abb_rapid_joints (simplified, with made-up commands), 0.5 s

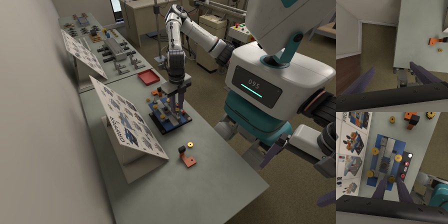R joints 136 41 -122 114 121 -79 144, 389 -186 99, 0 0 -100, -99 -10 0, 34. L joints 136 62 -100 112 -58 110 -113, 346 293 207, 0 0 -100, 23 -97 0, 128. Torso joints 264. Base. Camera 684 266 651, -32 -60 -73, -85 52 -5
T_ROB_R: MoveAbsJ [135.9,41.4,-122.5,114.4,120.9,-78.7,144.2], v10, fine, tool0;
T_ROB_R: g_MoveTo 33.9;
T_ROB_L: MoveAbsJ [136.1,62.1,-100.4,111.6,-58.1,109.9,-113.5], v10, fine, tool0;
T_ROB_L: g_MoveTo 128.0;
Set_torso [264.4];
Set_base [0.0,0.0,0.0];

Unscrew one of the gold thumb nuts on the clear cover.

T_ROB_R: MoveAbsJ [135.8,41.5,-122.5,114.6,120.6,-78.5,144.3], v10, fine, tool0;
T_ROB_R: g_MoveTo 0.0;
Set_base [-0.1,0.0,0.0];
